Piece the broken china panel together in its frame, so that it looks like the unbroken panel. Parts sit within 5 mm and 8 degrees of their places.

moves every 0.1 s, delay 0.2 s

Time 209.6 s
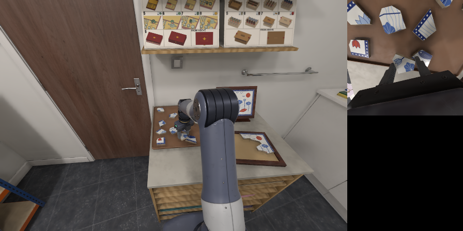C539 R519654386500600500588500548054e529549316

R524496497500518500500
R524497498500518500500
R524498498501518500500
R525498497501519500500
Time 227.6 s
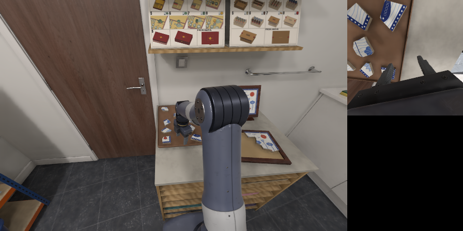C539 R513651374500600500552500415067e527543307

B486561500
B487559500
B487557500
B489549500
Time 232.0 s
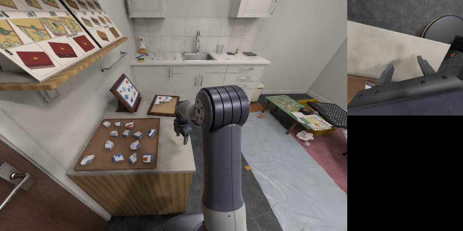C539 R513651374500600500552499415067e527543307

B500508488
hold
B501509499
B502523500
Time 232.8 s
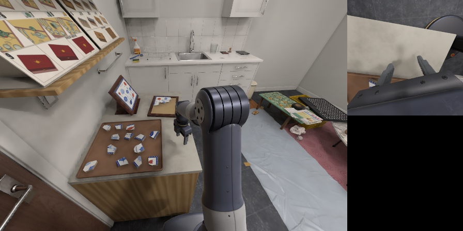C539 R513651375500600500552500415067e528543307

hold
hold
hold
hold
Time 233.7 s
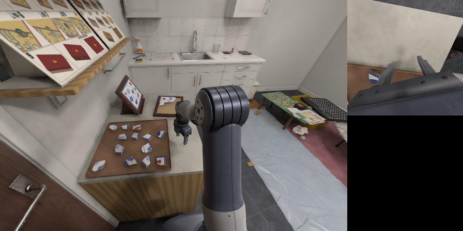C539 R513651374500600500552500415067e527543307

R484499495500496500500
R476499492500493500500
R468499490500491500500
R462500489500489500500
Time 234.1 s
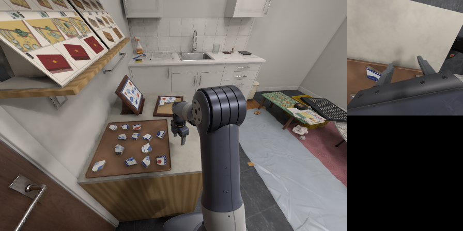C539 R506651372501600500557499418067e524543306

R456501487500488501500
R451501486500487501500
R450499487500487500500
R451499486500487500500
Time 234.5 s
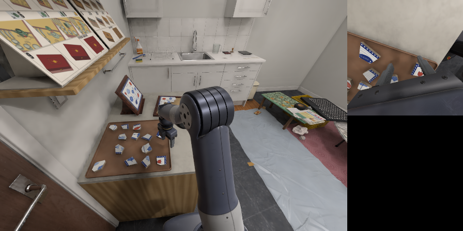C539 R487651367500600500571499430067e516544305

R451499485500486501500
R451499486500487501500
R452500487500487501500
R451500488500486500500
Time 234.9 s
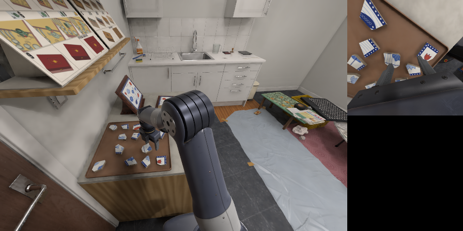C539 R465651361501600500584499446067e506547303

R452501488500487500500
R451502486500487501500
R451501484500487501500
R451501483499487501500
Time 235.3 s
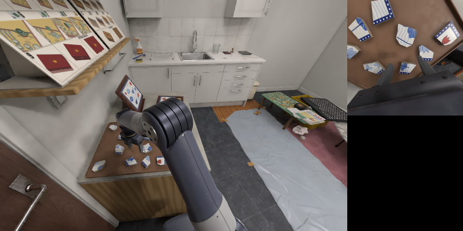C539 R443652356501600500593499464067e495552303

R453503485500487501500
R454505487500487501500
R456506488500489500500
R460506489500492500500
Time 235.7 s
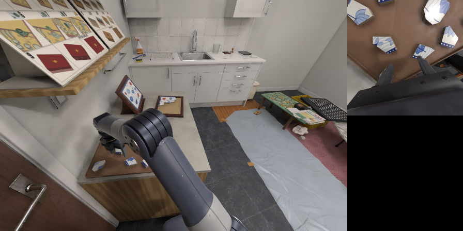C539 R422653349501600500599499484067e483561302

R467505489
R472506490500499501500
R478507493
R482507495
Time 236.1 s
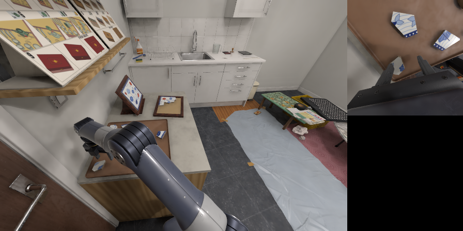C539 R406656345501600500600499491067e474570302

R488507497
R492507497
R496506497
R498505498
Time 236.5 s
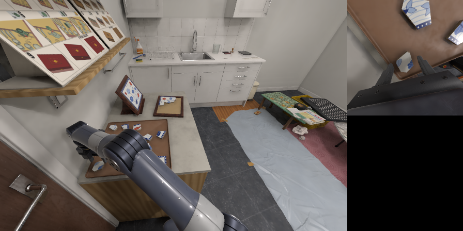C539 R400660343501600500600499491067e469576302

hold
R501501500
hold
hold
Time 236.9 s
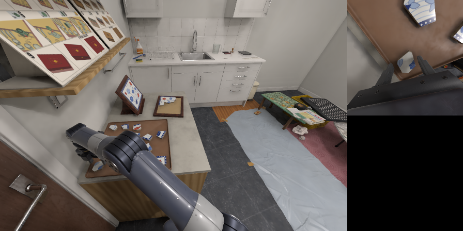C539 R399662343500600500600499491067e469577302

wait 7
R501500499500500500496
R501502499
R501503499
R501504500
R502504500
R502504500
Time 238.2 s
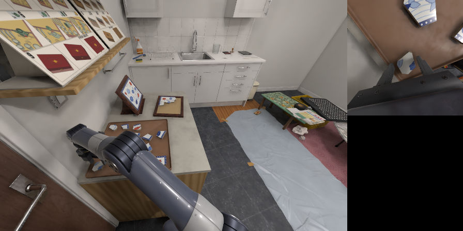C539 R399663343501600500600499491063e468578302

R501504500
R500504500
R500502499
R501501499
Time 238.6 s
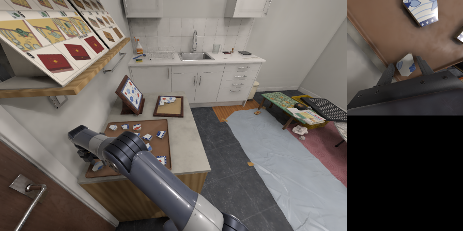C539 R399665343501600500600499491063e468579302

hold
hold
hold
hold
hold
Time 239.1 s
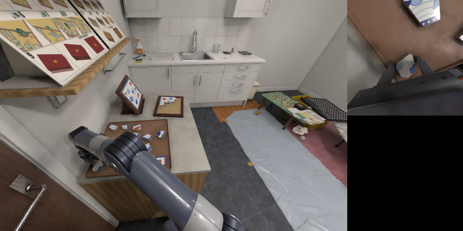C539 R399666343501600500600499491063e468579302

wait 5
R501500499500499500477
hold
hold
R501499500
hold
hold
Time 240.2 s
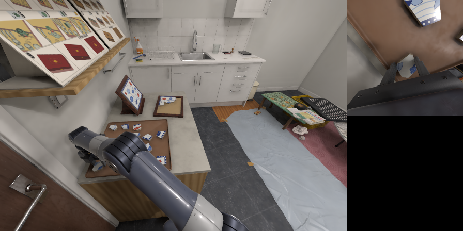C539 R399666343501600500600499492050e468579302

hold
R501498499
hold
R501497500
R501496500
R501493500
R501491500
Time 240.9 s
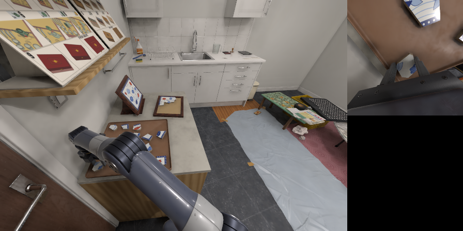C539 R399666343501600500600499492050e468579302

R501489499
R502487499
R503484500
R506482501
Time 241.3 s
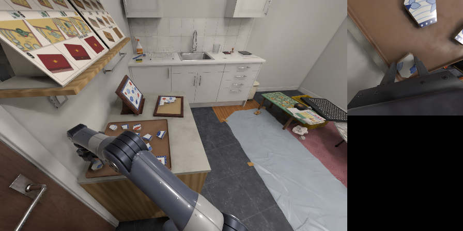C539 R400661343501600500600499492050e469577302

R512482502
R518484503
R524487505500501500500
R528489507
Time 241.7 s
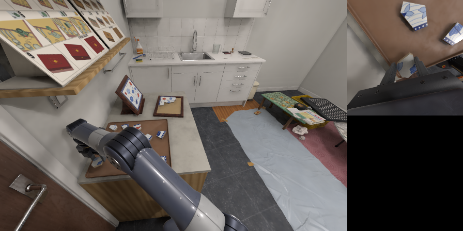C539 R404654344500600500600500492050e473571301

R532491508500501500500
R537492508500501500500
R540493509500502500500
R543494511
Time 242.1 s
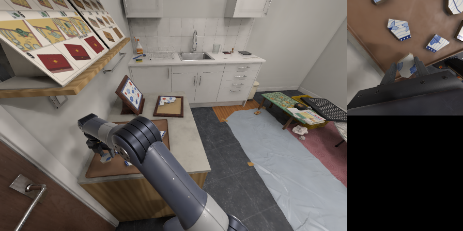C539 R418651348500600500599500490050e482561301

R545497513500502499500
R546499512500502499500
R546500511500502500500
R543500510500502500500
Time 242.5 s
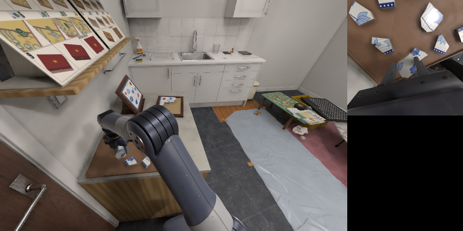C539 R437650353501600500599499487050e493553302

R544500512
R546500513500502500500
R544500513500502500500
R543500512500502499500
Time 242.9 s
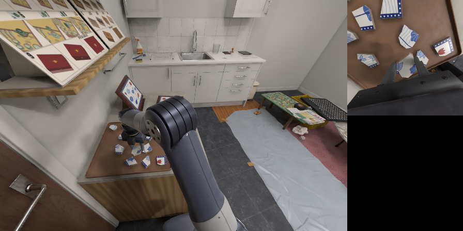C539 R456650359500600500599500484050e503548303

R543499511
R543499511500501500500
R543500511500502500500
R544500512
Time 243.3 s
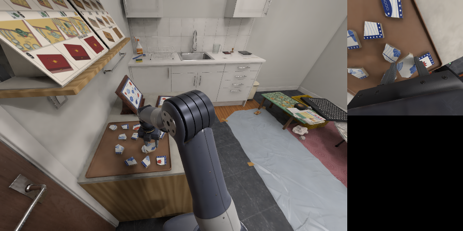C539 R475650364500600499598500482050e511545304

R544499511501502500500
R543499510500502500500
R544499511500502499500
R545499512500502499500
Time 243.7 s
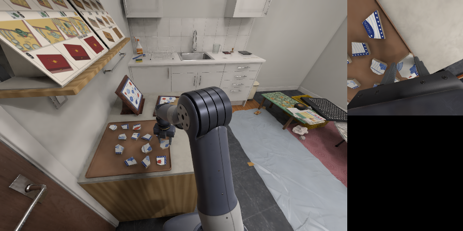C539 R494651369500600499598500479050e520544305

R543500511500502500500
R541501510
R536500509501501500500
R530499508501501499500
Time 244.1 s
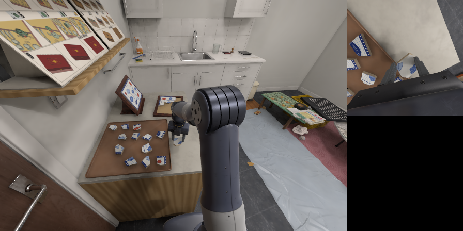C539 R513651374500600499597500477050e527544307

R524498506500501499500
R519498505
R513499504500501500500
R507499502
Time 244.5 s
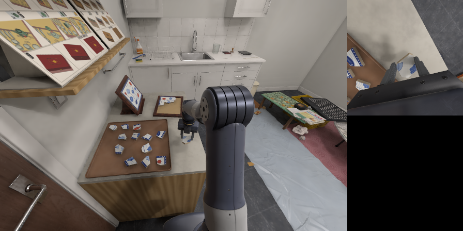C539 R524651378500600500597499475050e531544309

R503499500
hold
hold
hold
B499495500
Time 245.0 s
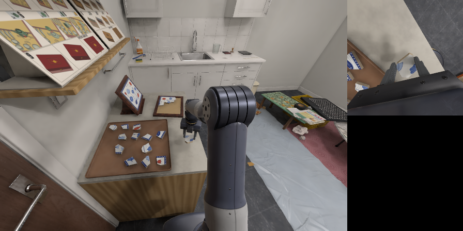C539 R525651378500600500597499475050e532544309

B498482501
B496467501
B494459501
B494461501
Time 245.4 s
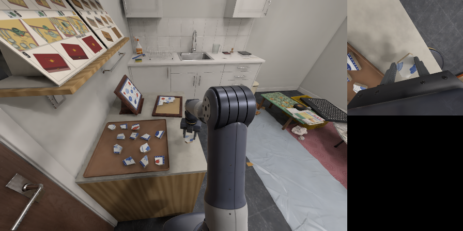C539 R526651378501600500597499475050e533544309

B496471501
B499487501
B500496504
B500496509
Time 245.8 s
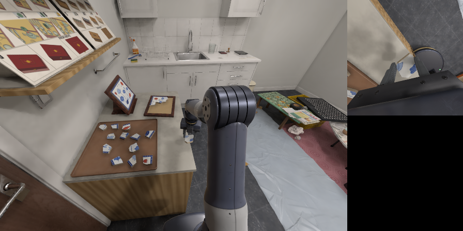C539 R525651378500600500597500475050e531544309

B500490516
B500485523
B501482528
B501478535
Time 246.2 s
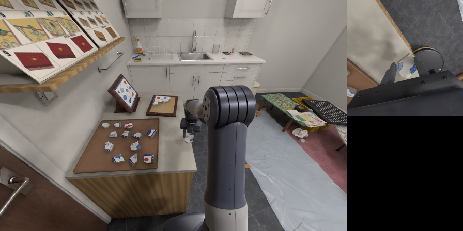C539 R525651378501600500597499475050e532544309

B501475541
B501471546
B501468552
B502464557
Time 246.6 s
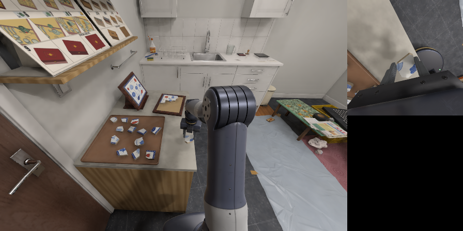C539 R526651378501600500597499475050e532544309

B502462561
B503459566
B503457569
B503454573
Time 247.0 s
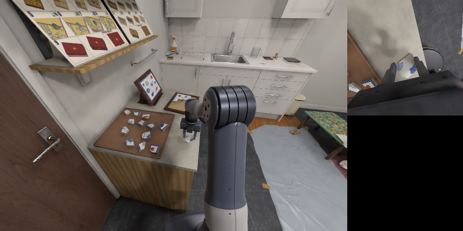C539 R525651378501600500597499475050e532544309

B503452577
B504450580
B504450580
B504449583
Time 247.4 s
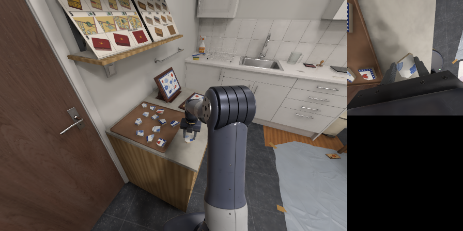C539 R525651378501600500597499475050e532544309

B504449582
B504448583
B504448583
B504449584
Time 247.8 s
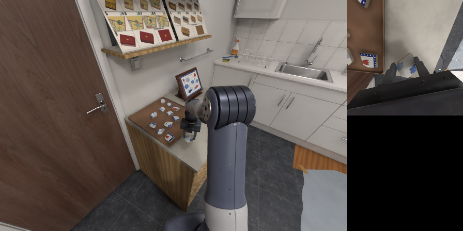C539 R525651378501600500597499475050e532544309

B504449583
B503451578
B503452576
B503453575
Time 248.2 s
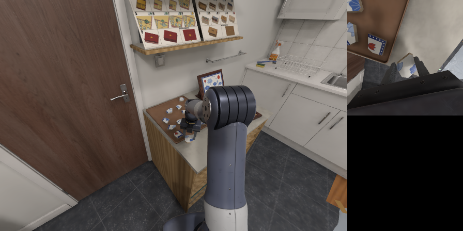C539 R525651378501600500597499475050e532544309

B503456572
B503459566
B502461563
B502463559
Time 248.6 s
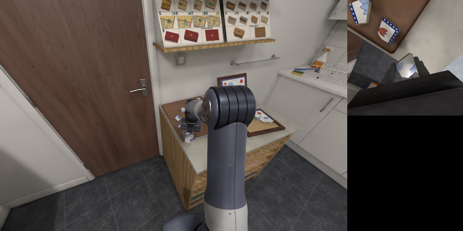C539 R525651378501600500597499475050e532544309

B502467553
B501470549
B501474542
B501478535
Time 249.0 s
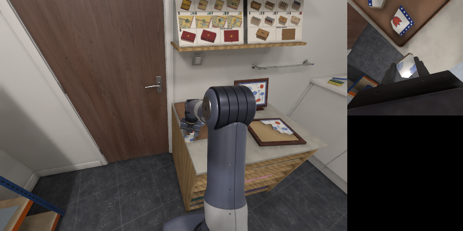C539 R525651378500600500597499475050e532544309

B501481531
B500485524
B500489518
B500493510
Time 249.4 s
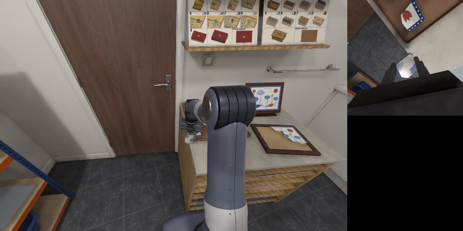C539 R525651378500600500597499475050e532544309

hold
B500494500
B500485500
B501473500
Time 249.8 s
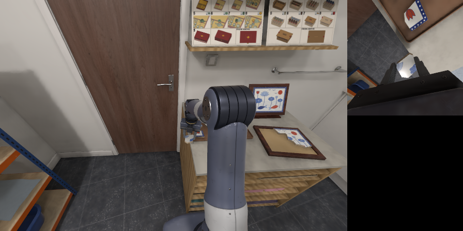C539 R526651378501600500597499475050e533544309

B501462500
B502454501
B502447501
B502440500
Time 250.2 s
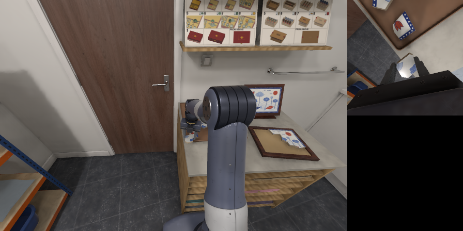C539 R526651378501600500597499475050e532544309

B502437500
B502436501
B502436501
B502436501
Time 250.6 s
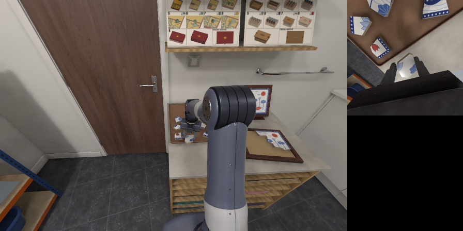C539 R525651378500600500597500475050e532544309

B502441500
B501448500
B501455501
B501464501
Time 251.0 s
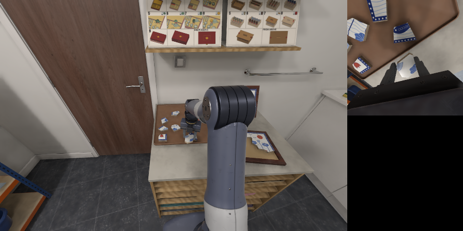C539 R525651378500600500597500475050e532544309

B501476500
B500487500
hold
hold
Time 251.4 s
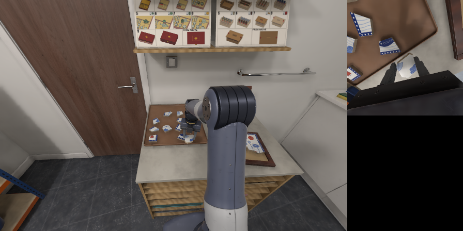C539 R525651378500600500597500475050e532544309

hold
hold
hold
R506499500
R513499500500501500500
